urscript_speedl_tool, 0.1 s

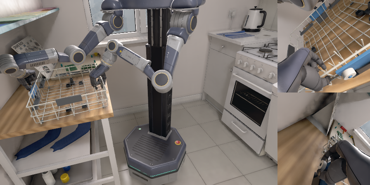R -630 413 837, 0 98 18, -31 -17 94, 12, tips 15 28 124, 16 65 125, 7 45 62, -10 43 56, -22 42 51. L -244 431 835, 0 100 0, 95 0 33, 9, tips 15 -30 124, 15 -64 125, 6 -43 75, -10 -40 66, -21 -39 59. Base. Camera 1328, -3 50 87, 100 6 0

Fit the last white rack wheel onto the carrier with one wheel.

speedl(in_tool([0.000, 0.000, 0.000, 0.00, 0.00, 0.00]), a=5) # right
rq_move(255) # right
set_thumb([0.000, 0.000, 0.000]) # right
set_index([0.000, 0.000, 0.000]) # right
set_middle([0.000, 0.000, 0.000]) # right
set_ring([0.000, 0.000, 0.000]) # right
set_little([0.000, 0.000, 0.000]) # right
speedl(in_tool([0.000, 0.000, 0.000, 0.00, 0.00, 0.00]), a=5) # left
rq_move(232) # left
set_thumb([0.000, 0.000, 0.000]) # left
set_index([0.000, 0.000, 0.000]) # left
set_middle([0.000, 0.000, 0.000]) # left
set_ring([0.000, 0.000, 0.000]) # left
set_little([0.000, 0.000, 0.000]) # left
set_base([0.000, 0.000, 0.00])
